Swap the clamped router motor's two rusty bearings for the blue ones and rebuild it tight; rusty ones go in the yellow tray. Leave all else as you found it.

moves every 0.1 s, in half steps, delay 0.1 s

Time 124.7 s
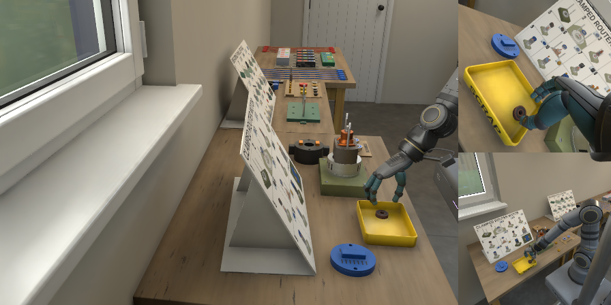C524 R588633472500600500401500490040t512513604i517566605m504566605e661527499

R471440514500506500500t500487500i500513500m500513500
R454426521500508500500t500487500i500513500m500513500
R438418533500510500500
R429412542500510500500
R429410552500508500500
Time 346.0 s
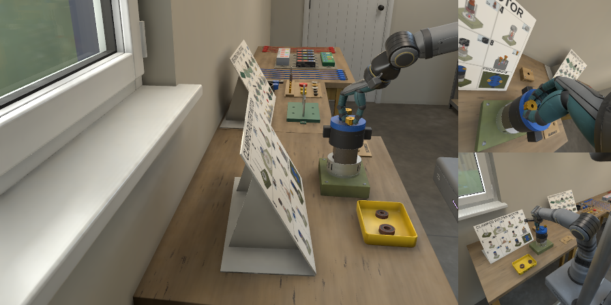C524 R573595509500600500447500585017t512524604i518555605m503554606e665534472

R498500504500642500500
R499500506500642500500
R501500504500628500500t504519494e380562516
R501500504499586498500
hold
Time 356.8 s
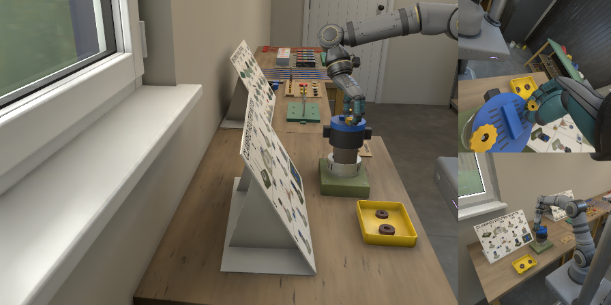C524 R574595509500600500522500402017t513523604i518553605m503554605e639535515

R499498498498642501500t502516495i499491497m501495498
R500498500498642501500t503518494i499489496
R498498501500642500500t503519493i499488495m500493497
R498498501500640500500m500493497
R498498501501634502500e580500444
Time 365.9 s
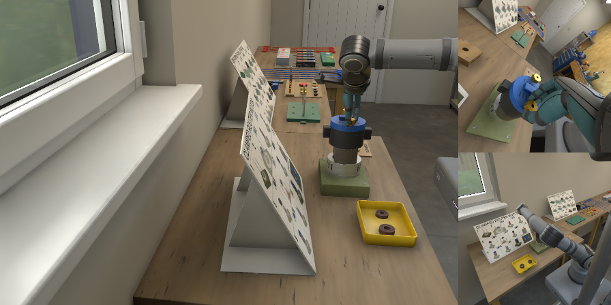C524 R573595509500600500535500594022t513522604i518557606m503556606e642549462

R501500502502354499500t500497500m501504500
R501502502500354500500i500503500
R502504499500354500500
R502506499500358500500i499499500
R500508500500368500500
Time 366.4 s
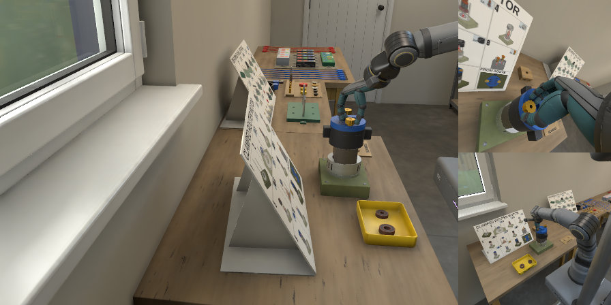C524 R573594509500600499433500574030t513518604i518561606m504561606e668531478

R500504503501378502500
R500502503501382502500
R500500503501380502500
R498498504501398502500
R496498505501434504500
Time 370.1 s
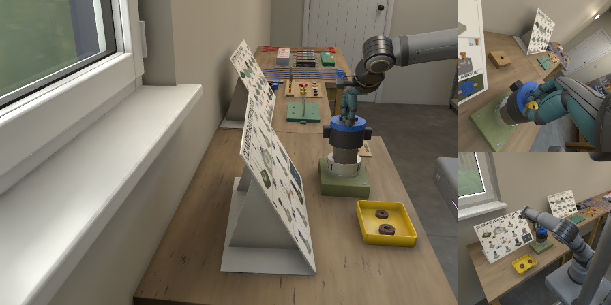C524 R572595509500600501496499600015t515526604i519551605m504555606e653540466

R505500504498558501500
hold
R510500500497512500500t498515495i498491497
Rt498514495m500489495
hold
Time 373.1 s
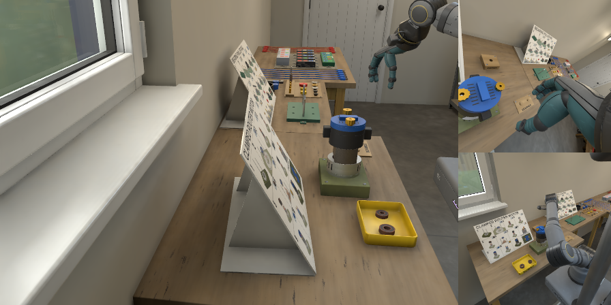C524 R598574526499600500466500594059t513504604i518575605m503575605e660555450

R534496520500468497500e554472520
R515498511500482497500e531484512
Re514492505
hold
hold
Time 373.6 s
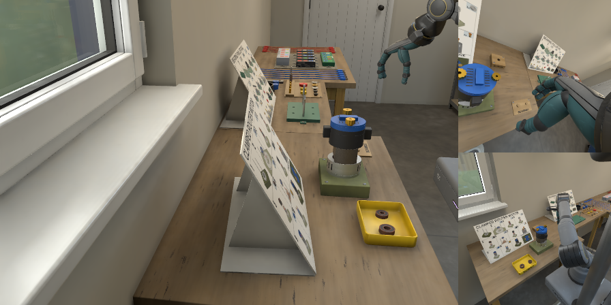C524 R605573529500600500449500586059t513504604i518575605m503575605e670550453

hold
R498500501
hold
hold
hold
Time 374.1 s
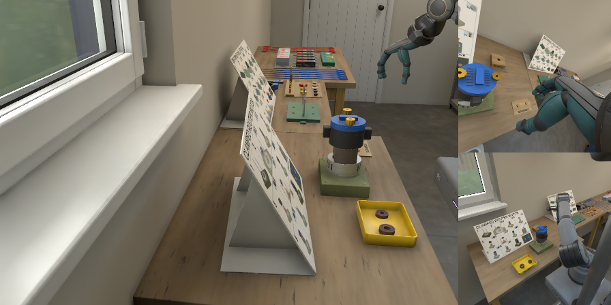C524 R605573529500600500449500586059t513504604i518575605m503575605e670549453

hold
hold
hold
hold
hold
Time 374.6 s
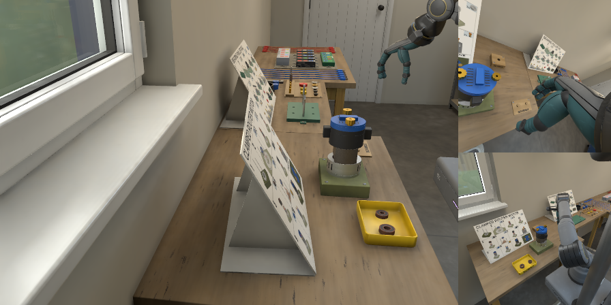C524 R605573529500600500449500586059t513504604i518575605m503575605e670549453

done
